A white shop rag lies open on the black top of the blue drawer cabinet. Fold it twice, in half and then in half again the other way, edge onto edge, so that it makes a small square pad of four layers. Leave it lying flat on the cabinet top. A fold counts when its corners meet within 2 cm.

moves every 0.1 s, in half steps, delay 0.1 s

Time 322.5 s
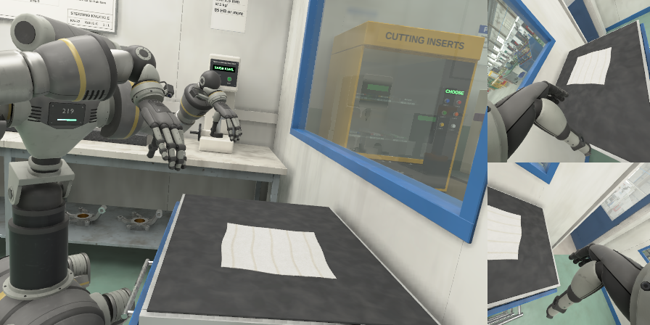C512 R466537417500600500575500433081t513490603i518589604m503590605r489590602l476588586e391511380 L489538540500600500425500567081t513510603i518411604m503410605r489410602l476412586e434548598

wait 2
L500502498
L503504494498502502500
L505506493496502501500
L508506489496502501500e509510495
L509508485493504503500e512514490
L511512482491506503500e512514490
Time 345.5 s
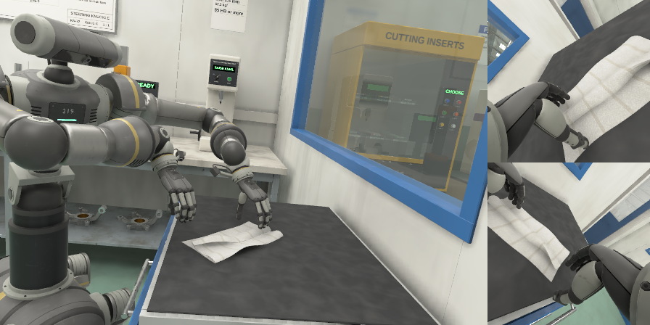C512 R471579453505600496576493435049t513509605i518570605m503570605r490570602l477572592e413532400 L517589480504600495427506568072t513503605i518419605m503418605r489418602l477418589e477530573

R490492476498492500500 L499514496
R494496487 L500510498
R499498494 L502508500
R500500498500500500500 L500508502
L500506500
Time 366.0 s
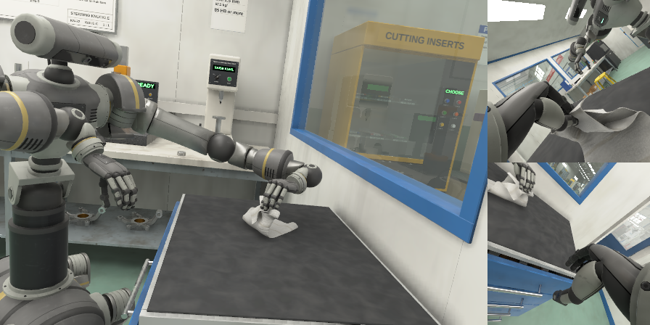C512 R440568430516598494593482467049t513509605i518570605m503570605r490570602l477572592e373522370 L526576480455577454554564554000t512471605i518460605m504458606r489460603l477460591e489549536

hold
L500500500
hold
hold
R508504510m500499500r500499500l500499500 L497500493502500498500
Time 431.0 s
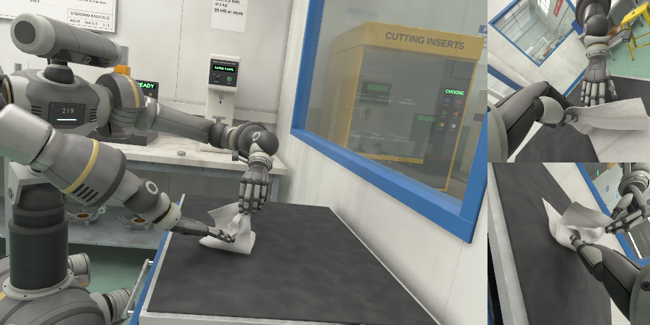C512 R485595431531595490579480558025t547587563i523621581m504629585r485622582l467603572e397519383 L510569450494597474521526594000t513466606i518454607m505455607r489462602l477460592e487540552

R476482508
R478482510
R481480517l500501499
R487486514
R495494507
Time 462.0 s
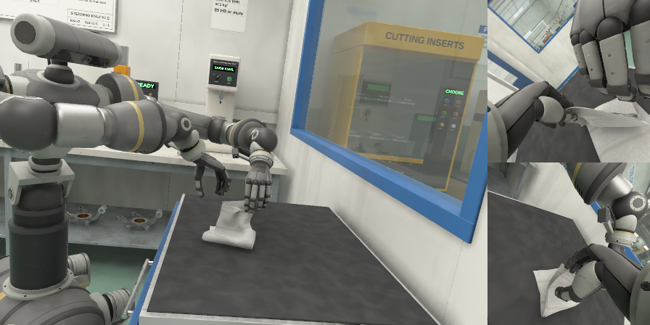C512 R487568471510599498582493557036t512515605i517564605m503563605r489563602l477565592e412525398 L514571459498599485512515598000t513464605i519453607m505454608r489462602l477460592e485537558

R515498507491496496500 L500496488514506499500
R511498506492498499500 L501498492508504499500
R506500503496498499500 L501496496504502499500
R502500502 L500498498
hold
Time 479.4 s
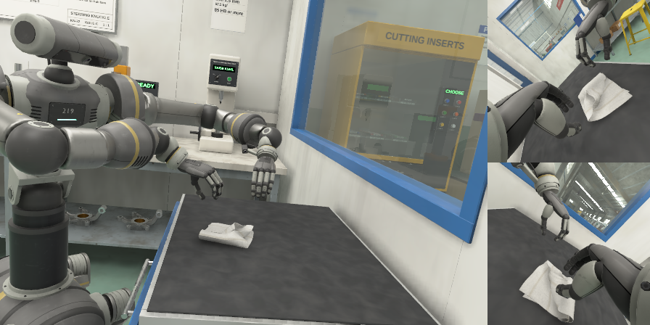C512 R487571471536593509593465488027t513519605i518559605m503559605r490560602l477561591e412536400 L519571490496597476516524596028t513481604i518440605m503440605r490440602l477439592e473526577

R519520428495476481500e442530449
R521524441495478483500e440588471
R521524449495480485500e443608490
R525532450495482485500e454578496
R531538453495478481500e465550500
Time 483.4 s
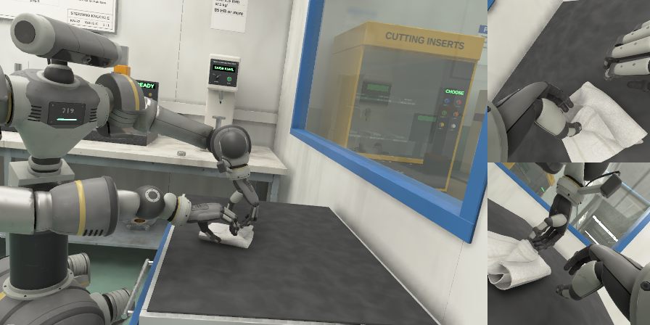C512 R500585444557580519576440525027t513519605i517559605m503559605r490560602l477561591e390560389 L506585469467594505407467516028t513481604i518440605m503440605r490440602l477439592e486546549

L494508501500500500500
hold
hold
hold
L498502500
L492504501500500502500
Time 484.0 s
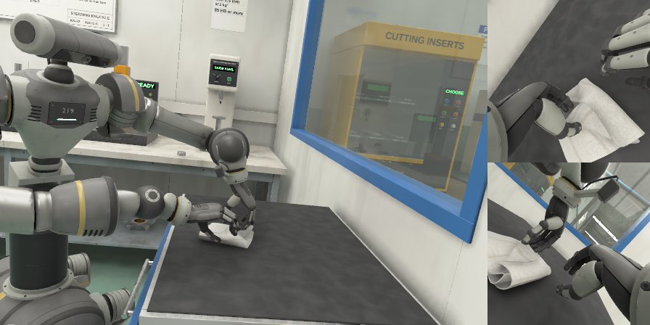C512 R500585444557580519576440525027t513519605i517559605m503559605r490560602l477561591e390560389 L505587469467594505407466514028t513481604i518440605m503440605r490440602l477439592e486547549

L487506502
L487506502
L486502501
L486500501
L490498500
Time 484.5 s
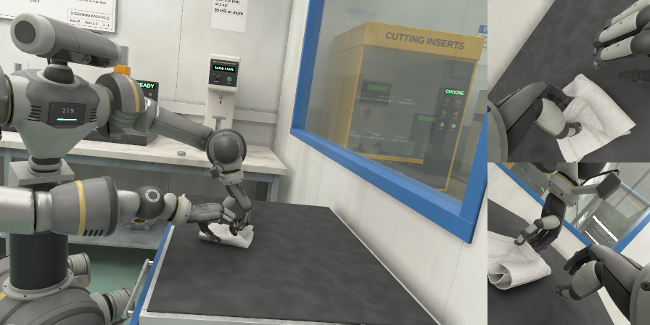C512 R500585444557580519576440525027t513519605i517559605m503559605r490560602l477561591e390560389 L501588469466594505407466514028t513481604i518440605m503440605r490440602l477439592e486547549

L492496501
hold
L498498500
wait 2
L500502500t500499500i500501500m500501500r500502500l500502500
L502502500500500498500t500495500i500504500m500505500r500506500l500505500
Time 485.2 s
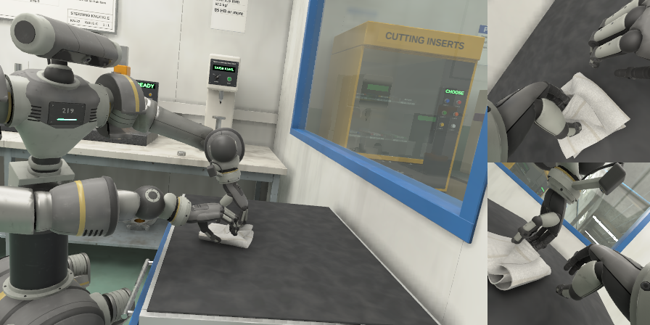C512 R500585444557580519576440525027t513519605i517559605m503559605r490560602l477561591e390560389 L500588469466594505407465514028t513481604i518440605m503440605r490440602l477439592e486547550

L504502501
L504502499i500504500m500505500r500506500l500505500
L504502499t500496500i500504500m500505500r500506500l500506500
L504500499i500504500m500505500r500506500l500506500
L504500499t500497500i500504500m500505500r500506500l500506500
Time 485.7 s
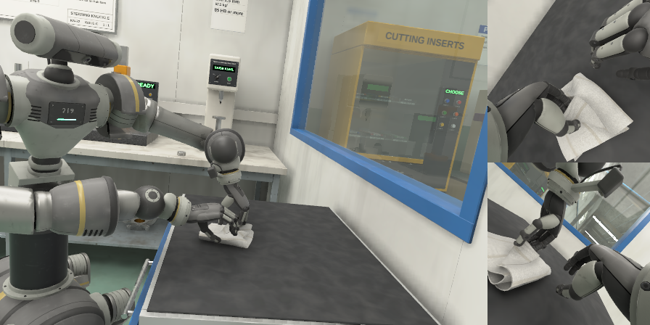C512 R500585444557580519576440525027t513519605i517559605m503559605r490560602l477561591e390560389 L501588469467594505407466514018t513476604i517445605m503446605r490447603l477445592e486547549

L504500499t500496500i500504500m500505500r500506500l500506500
L504500501t500496500i500504500m500505500r500506500l500506500
L504500501t500496500i500504500m500505500r500506499l500506500
L504502501t500496500i500504500m500505500r500506499l500506500
Lt500496500i500505500m500505500r500506500l500506500
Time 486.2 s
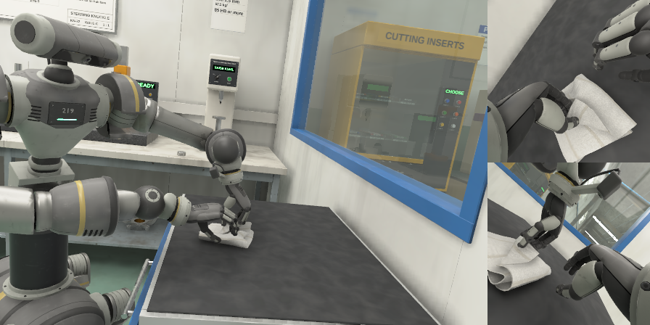C512 R500585444557580519576440525027t513519605i517559605m503559605r490560602l477561591e390560389 L502588469467594505407466514006t513471604i517451605m503454605r490456603l477454592e486547549

Lt500495500i500505500m500505500r500504500
Lt499495500i500505500m500505500
Lt500495500i500506500
Lt500493499i500507498m500504499
Lt500490497i500506498m500504498
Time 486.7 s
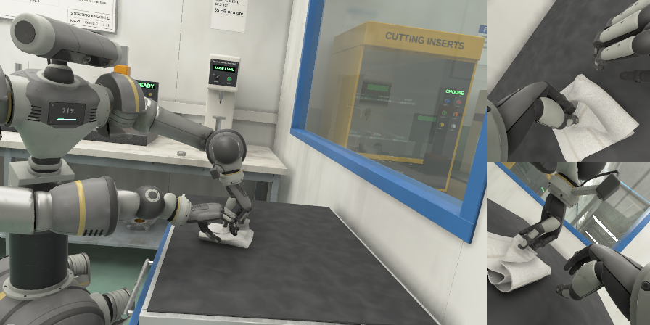C512 R500585444557580519576440525027t513519605i518559605m503559605r490560602l477561591e390560389 L502589469467594505407466514000t513469606i518455606m503459607r489462602l477460592e486547549

Lt502475490i499512495m501509496
Lt504463480i498518491m502512493
Lt505460476i497520489m502513492
Li496519490
Li497521489
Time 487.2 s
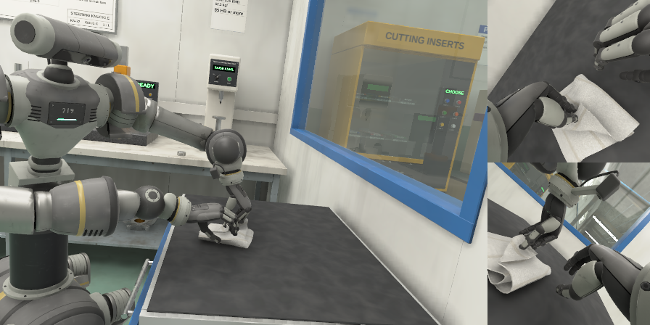C512 R500585444557580519576440525027t513519605i517559605m503559605r490560602l477561591e390560389 L502589469467594505407466514000t513465605i518458605m503460606r489462602l477460592e486547549

Lt505464478
hold
L500498498498504500500
L500494500494510497500
L500492502491518492500
L500490502490524490500e495482530
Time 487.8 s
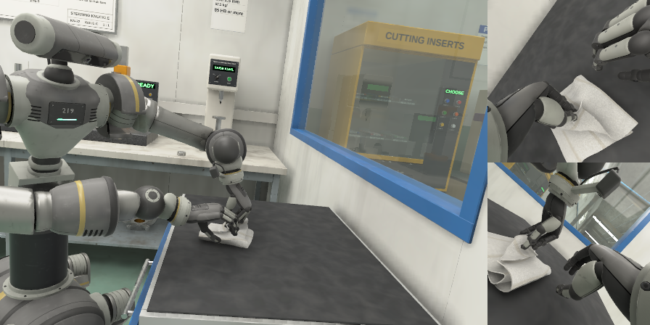C512 R500585444557580519576440525027t513519605i517559605m503559605r490560602l477561591e390560389 L502588469468595505407467518000t513464604i518457606m504460606r489462602l477460592e485547550

L498490502488528490500
L498488502486530487500
L497488504484530487500
L497490508484530489500
L496492509486532489500
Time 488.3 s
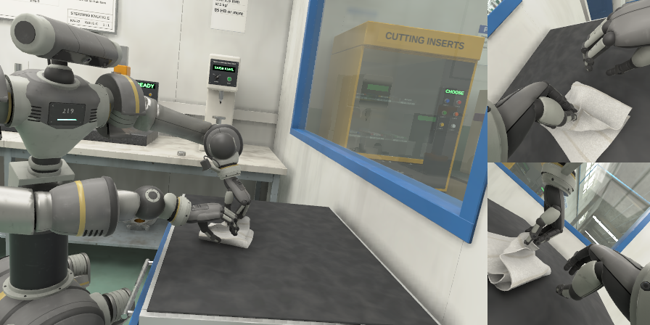C512 R500585444557580519576440525027t513519605i517559605m503559605r490560602l477561591e390560389 L502585469479598500413481545000t513463604i518458606m504460606r489462602l477460592e483542559

L496492509486530489500
L496492511486530487500
L496494513486530487500
L494498513484530489500
L496500513484530489500
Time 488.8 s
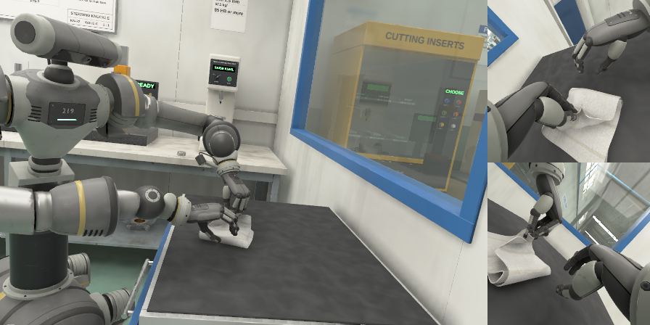C512 R500585444557580519576440525027t513519605i517559605m503559605r490560602l477561591e390560389 L501583472489599492429498570000t512463604i518458605m504460606r489462602l477461592e478535571

L496500513486532489500
L494502513486532489500
L496504513486530489500
L496506513486530489500
L496506511486530487500
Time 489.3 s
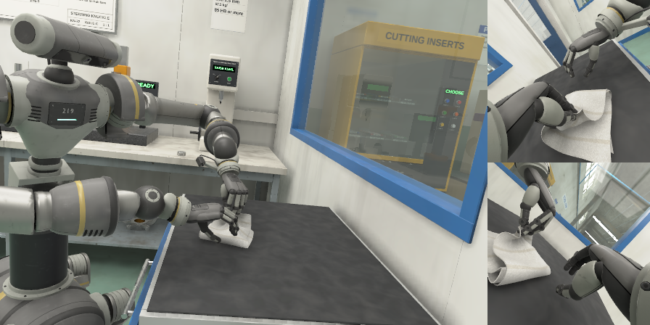C512 R500585444557580519576440525027t513519605i518559605m503559605r490560602l477561591e390560389 L500584475495598480453515587000t512462604i518458605m504460606r489462602l477461592e472527578

L494506511486532487500
L496506511486530489500
L498506512486528489500
L496508509488526490500
L497506508488528490500
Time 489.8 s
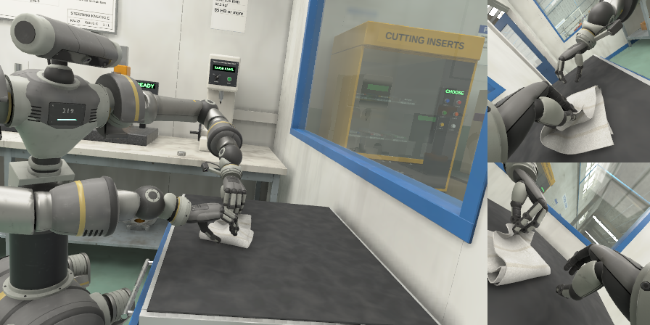C512 R500585444557580519576440525027t513519605i517559605m503559605r490560602l477561591e390560389 L499585478498595468481531593000t512462604i518458605m504459606r489462602l477461592e470523581

L497506506488528490500
L497504504489520492500
L497502504493512495500
hold
hold
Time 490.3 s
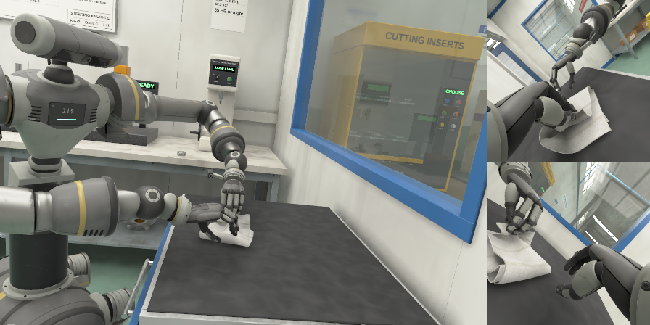C512 R500585444557580519576440525027t513519605i518559605m503559605r490560602l477561591e390560389 L498586480498591459502541591000t512462604i518458605m504459607r489462602l477461592e470524581

hold
hold
hold
L500504500495504503500
L500504498492508509500
L500502498490510510500
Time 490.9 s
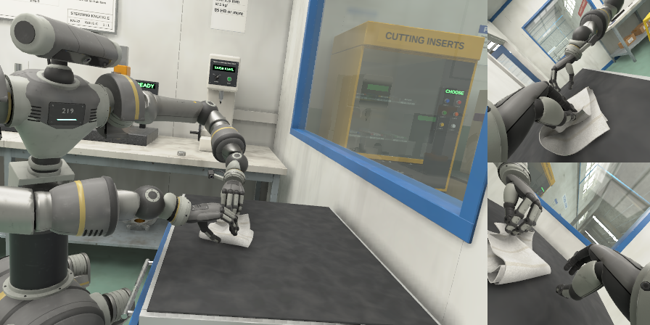C512 R500585444557580519576440525027t513519605i517559605m503559605r490560602l477561591e390560389 L498587480496590457503543590000t512462604i518458605m504459607r489462602l477461592e470524581

L500502498490510510500
L499502496490510510500m501513492
L500504498490510510500e503532496
L502506502487510514500
L501508506480516521500e491576496
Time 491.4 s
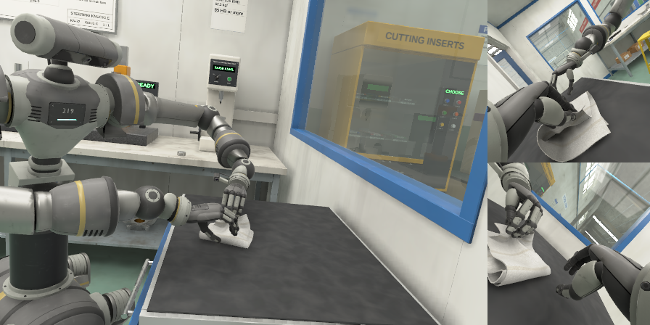C512 R500585444557580519576440525027t513519605i518559605m503559605r490560602l477561591e390560389 L498587478484586451507550586000t512462604i518459605m503460606r489462602l477461592e472528579

L504510511477518524500e487594492
L504514513480516521500e486588487
L501508506487512514500e490558488
L498506502e493530495
L498504502e496512499
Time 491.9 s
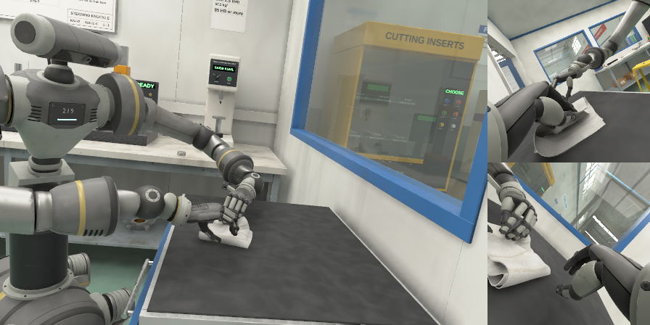C512 R500585444557580519576440525027t513519605i517559605m503559605r490560602l477561591e390560389 L497589480463573442508564576000t512462604i518459605m503460606r489462602l477461592e469547577

hold
L500500500
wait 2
L500500500t505472483i498516492m501509494r500498500l499497500
L500498502498498500500t503490494i499503497m500498497r500493500l497488501
L502496502t501511500i500489501m500486499r499486500l499483500e493508503
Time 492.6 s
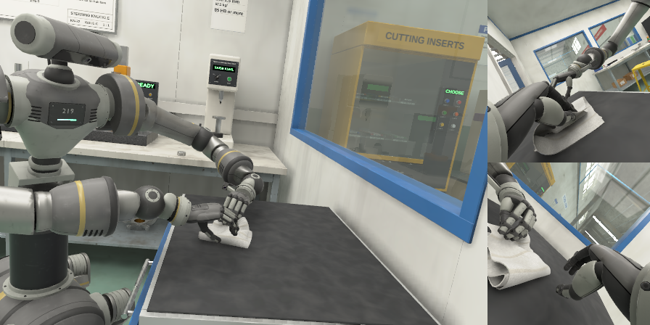C512 R500585444557580519576440525027t513519605i517559605m503559605r490560602l477561591e390560389 L497589480463573443508564577000t512462604i518459605m504459607r489461602l477460592e469548577

L502496502t501519501i500486500m499486499r500485500l500485500e491512503
L500496502t501521501i499485499m499486499r501488500l501490499e494510501
L501496504t500513501i500490499m500492500r501491500l501494499e493508503
L501496508t500504500i500496500m500496500r500495500e495504503
L502498511t500499500l501498500e495502505
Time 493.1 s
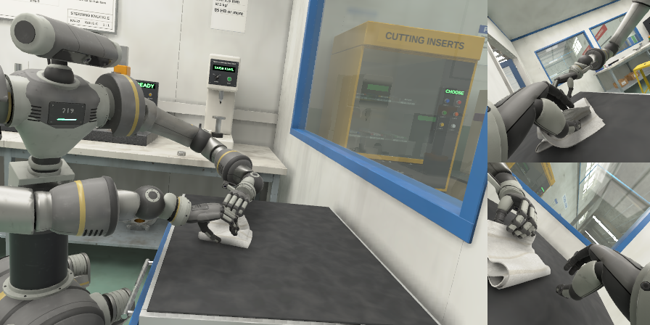C512 R500585444557580519576440525027t513519605i517559605m503559605r490560602l477561591e390560389 L498588481464573442507564576025t513480604i517442605m503443605r490444602l476442592e467550577

L502498513i500502500e493502505
L501498514i500501500e493502507
L502496521502498498500e492494511
L504498523505496495500e491482517
L504490525512494490500e490468523
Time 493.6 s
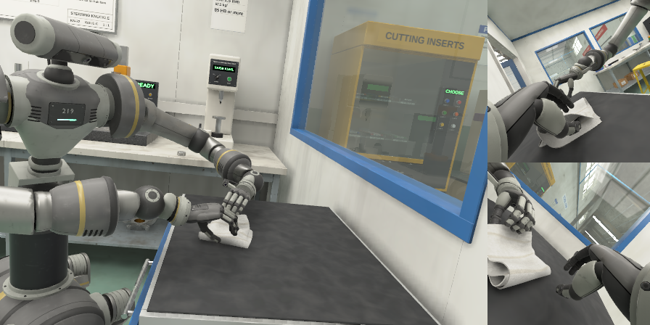C512 R500585444557580519576440525027t513519605i517559605m503559605r490560602l477561591e390560389 L498588485465573442507564577025t513479604i518442605m504442605r489441602l477440592e465550579

L503484527517492487500e487464526
L508474524521490483500e485464526
L510464522526490482500e481470525
L513454519526492482500e484476520
L516448513526492482500
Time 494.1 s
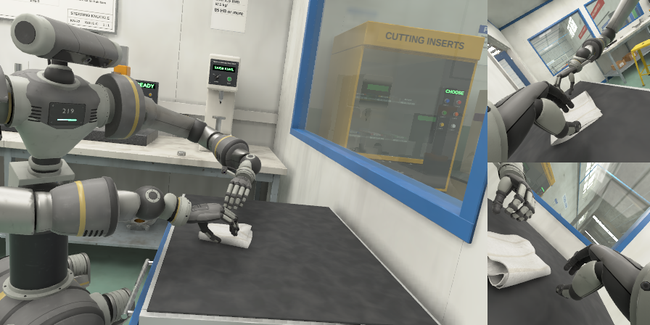C512 R500585444557580519576440525027t513519605i517559605m503559605r490560602l477561591e390560389 L500583492479586453508549587025t513479604i518442605m504442605r489441602l477440592e461542586

L517448505524492480500
L514456500522494480500
L508470499515496486500
L504488499507498495500
hold
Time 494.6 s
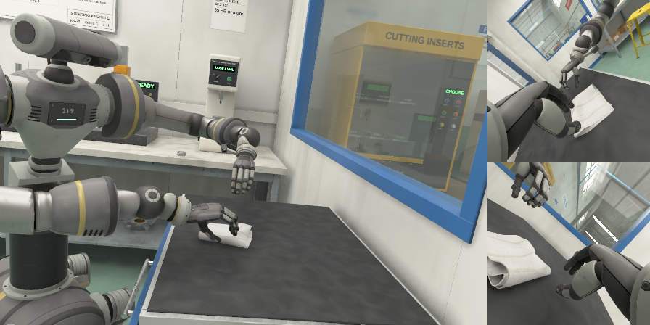C512 R500585444557580519576440525027t513519605i518559605m503559605r490560602l477561591e390560389 L505571494497596471509529595025t513479604i518442605m504442605r489441602l477440592e460537588

hold
hold
hold
Le496518499
Le494532497
Le495540493
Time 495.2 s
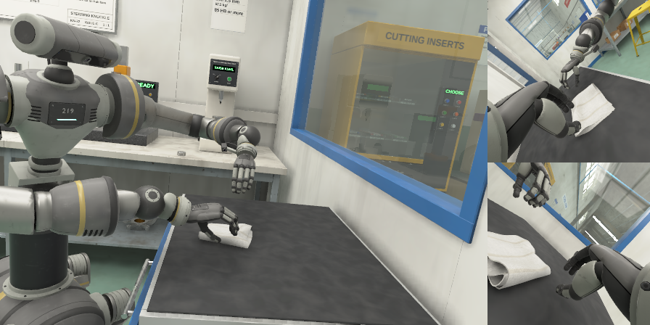C512 R500585444557580519576440525027t513519605i517559605m503559605r490560602l477561591e390560389 L505571494498596472509528596025t513479604i518442605m504442605r489441602l477440592e460538587

Le495540491
Le496542489
Le494546487
Le495550483
Le496550479
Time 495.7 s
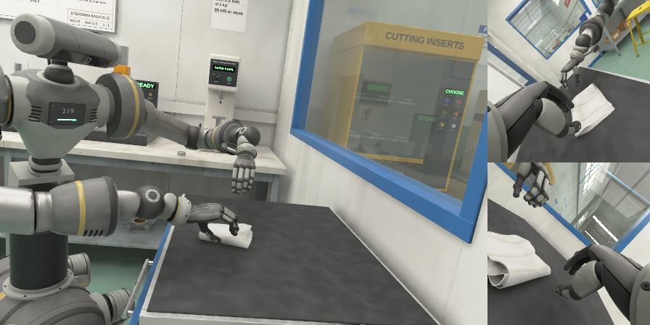C512 R500585444557580519576440525027t513519605i517559605m503559605r490560602l477561591e390560389 L505571494498596472509528596025t513479604i518442605m504442605r489441602l477440592e459549585

R500500500 Le494554475
L502500498e497550471
R499494496500500502500 L516498493500506500500e515522472
R495486491499502506500e500484490 L535496486498512500500
R493478484499504508500e497482485 L553494475496518501500
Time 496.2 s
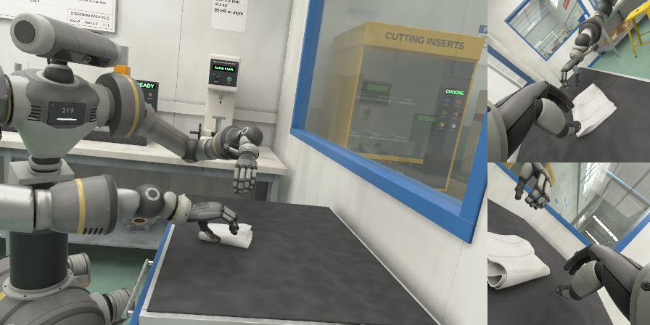C512 R499583443556580518576441525027t513519605i517559605m503559605r490560602l477561591e390559389 L507570493497596472512528595025t513479604i518442605m504442605r489441602l477440592e460561578

R489474482498504510500e497474481 L564494469496520501500
R490470478496502509500 L567496463496522501500
R487470479496502509500 L567500457494524501500
R487468479498504510500 L564504450494526501500
R486470475498506512500 L563512440494528501500
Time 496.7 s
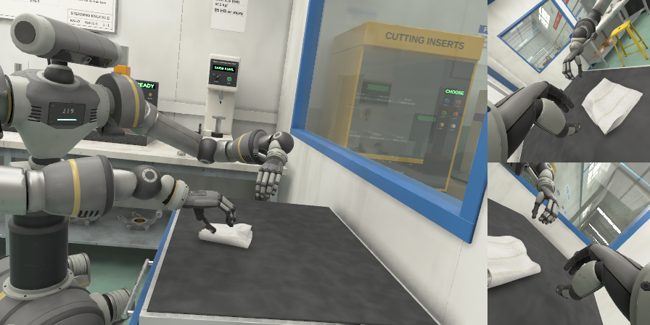C512 R496576438550586515582448524027t513519605i517559605m503559605r490560602l477561591e389551384 L524570483489594469531533589025t513479604i518442605m504442605r489441602l477440592e476557561

R486468475496504511500 L561518432494528501500
R487472479496504511500 L548520435496524501500
R489478482498504510500 L536520444496520501500
R488480486499502508500 L529520450496518499500
R492484486499502506500 L522518457498514500500
